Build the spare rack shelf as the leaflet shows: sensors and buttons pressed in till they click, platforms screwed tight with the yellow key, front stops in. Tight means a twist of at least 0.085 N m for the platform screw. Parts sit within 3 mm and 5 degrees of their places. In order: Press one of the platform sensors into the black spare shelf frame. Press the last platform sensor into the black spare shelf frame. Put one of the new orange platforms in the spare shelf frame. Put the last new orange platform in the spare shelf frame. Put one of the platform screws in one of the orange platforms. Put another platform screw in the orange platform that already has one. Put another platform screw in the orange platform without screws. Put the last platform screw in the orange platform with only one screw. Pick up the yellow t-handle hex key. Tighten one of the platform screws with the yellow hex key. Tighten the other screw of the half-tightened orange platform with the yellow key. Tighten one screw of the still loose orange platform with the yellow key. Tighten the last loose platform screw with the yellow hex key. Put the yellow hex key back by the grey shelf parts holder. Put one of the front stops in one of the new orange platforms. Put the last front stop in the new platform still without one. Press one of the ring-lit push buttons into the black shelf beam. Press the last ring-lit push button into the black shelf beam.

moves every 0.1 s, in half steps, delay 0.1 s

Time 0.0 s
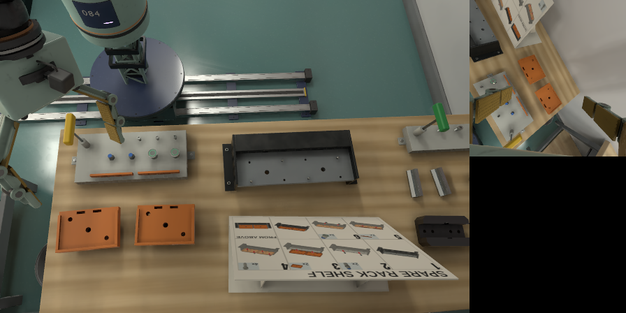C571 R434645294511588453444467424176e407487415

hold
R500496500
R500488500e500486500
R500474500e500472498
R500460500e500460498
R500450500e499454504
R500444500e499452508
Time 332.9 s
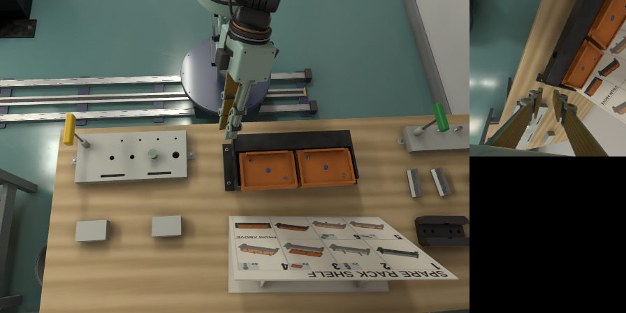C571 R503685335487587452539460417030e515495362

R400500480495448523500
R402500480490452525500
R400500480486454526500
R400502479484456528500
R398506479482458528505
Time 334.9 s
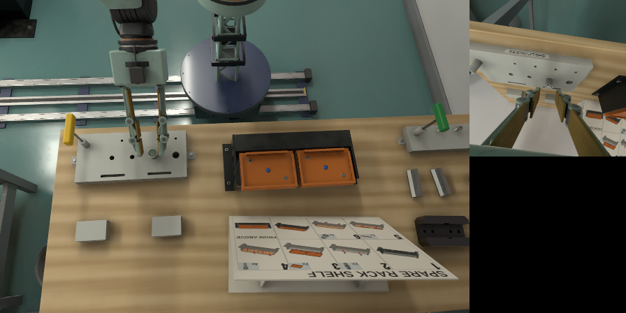C571 R455695325505564423600500507041e434527363

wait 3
R500510500
R500522500500500500496
R500520498
R500510498
R500502500500500500506
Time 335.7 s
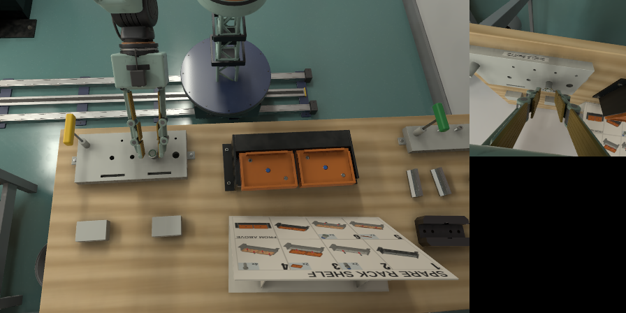C571 R455698325505564423600500507040e433531361

R500502500500500500490
hold
hold
R500500500500500500469
hold
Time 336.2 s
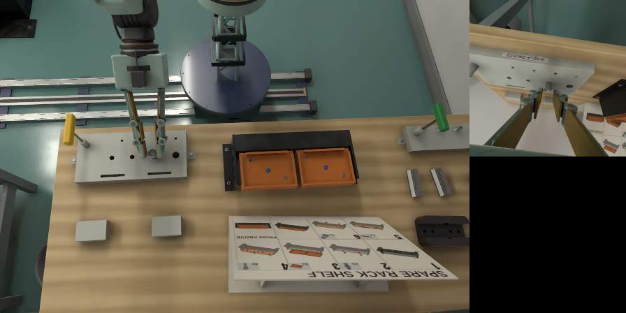C571 R455698325505564423600500507030e433531361

hold
hold
hold
R500484500
R500464500502502498500
R500446502507512493500
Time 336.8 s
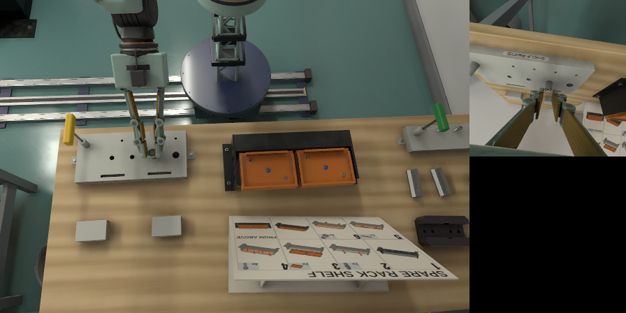C571 R455697324505563423600500507024e433531361

R500442502514522488500
R504446503516532484500
R509454505519538482500
R523462507517542478500
R538470514520544477500
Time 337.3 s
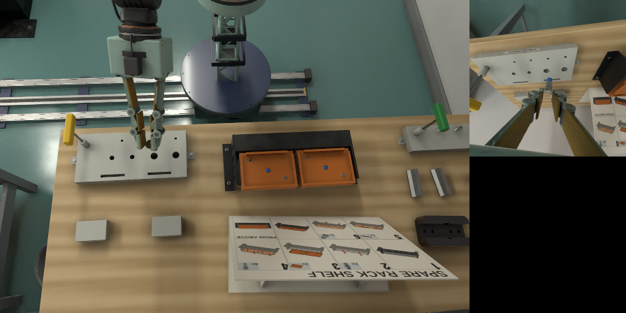C571 R456683325498571430598486483024e447509367

R559478523520548475500
R574486531520550473500
R586492535518552470500
R588496535518554470500
R586500535516558470500
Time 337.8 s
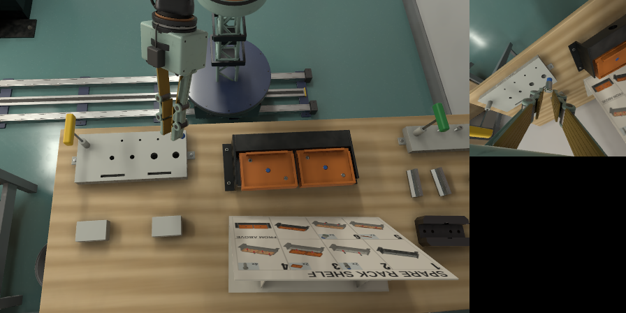C571 R473679332490582444575469442024e475493368

R582502532516562472500
R580500532512566471500
R580500532508568473500
R579500529504568474500
R581500530501568476500
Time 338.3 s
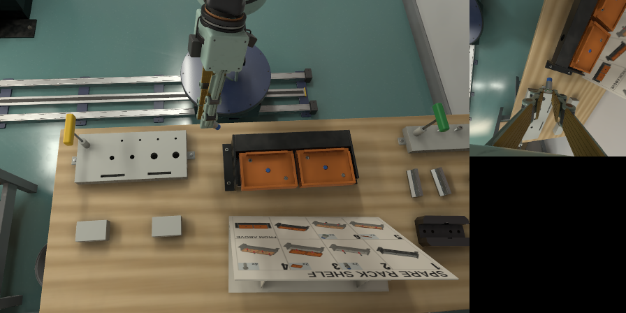C571 R493679341485590459522462410024e503486370

R578500531497570475500
R580500532495570477500
R582502532493566481500
R584504532492562483500
R580510532490560484500
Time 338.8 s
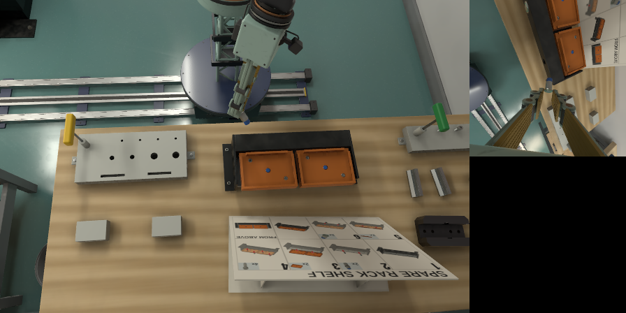C571 R514679349479592466459460418024e529484374

R573516529488560486500
R561524523483556491500
R546528517478550497500
R531538511471540506500
R517540507465530515500
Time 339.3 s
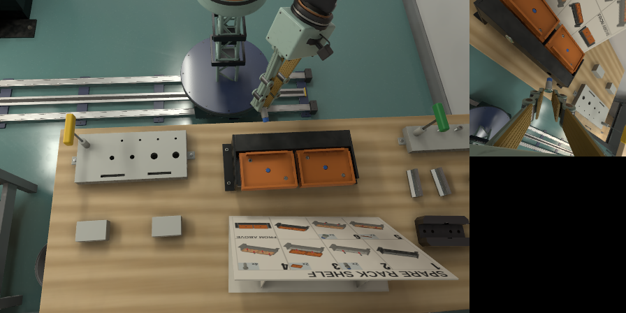C571 R530685355469588464422455456024e557491375

R508542503465518521500
R502544502468508524500
R498544500470504524500
R499542496471502522500
R499532492467498521500
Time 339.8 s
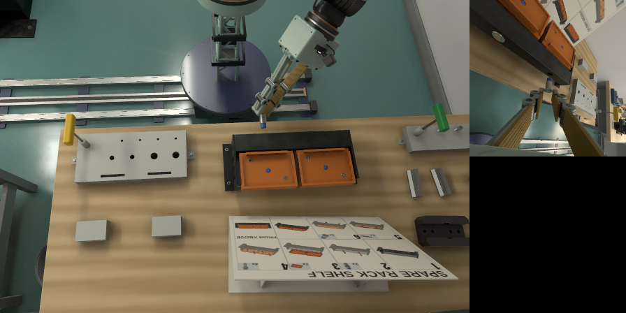C571 R531696356452570448426435481024e590521370

R500526486465496521500
R502518486469494518500
R501510492480496511500
hold
R500500500498498502500
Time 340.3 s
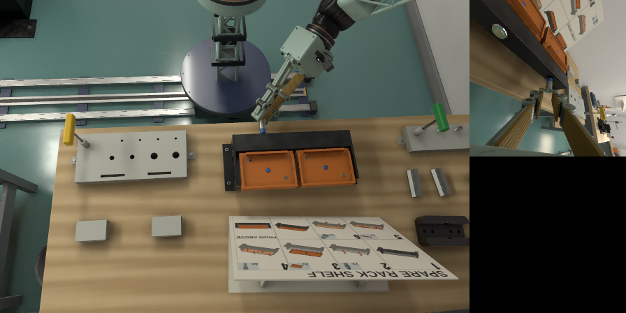C571 R531701353445550433435424495024e610551370

hold
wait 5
R500500498
R499500494
R499502492
R501500492
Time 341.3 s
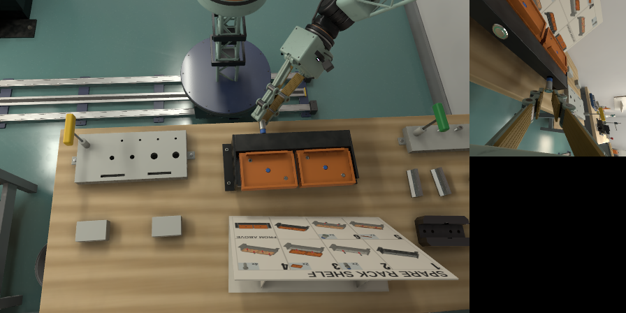C571 R531701353446550432436423495024e611552370

R501500492
R501500492
R499500490
R501498490
R502498488
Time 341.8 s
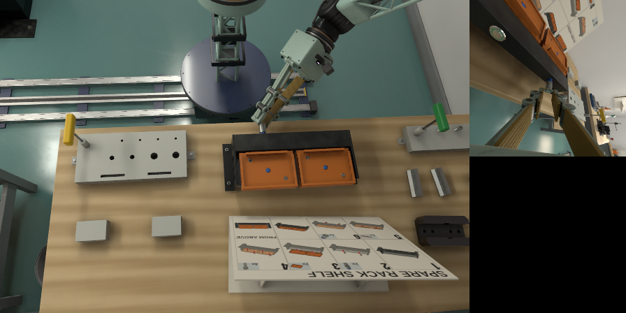C571 R531701350446550433436423495024e609552369

R502500488
R500500488
R500500488
R500500488
R502500488
